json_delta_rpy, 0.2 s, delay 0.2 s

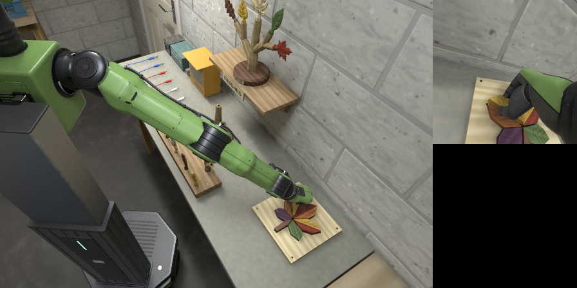R 23 -778 51, 13 0 -99, 14 -99 1, 11, tips 15 30 124, 15 66 125, 6 45 62, -11 44 56. Base. Camera -502 -520 986, 64 4 -77, 7 -100 0

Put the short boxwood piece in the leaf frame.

{"arm": {"position": {"x": -0.7, "y": 0.3, "z": -0.7}, "grip": 0.00}}
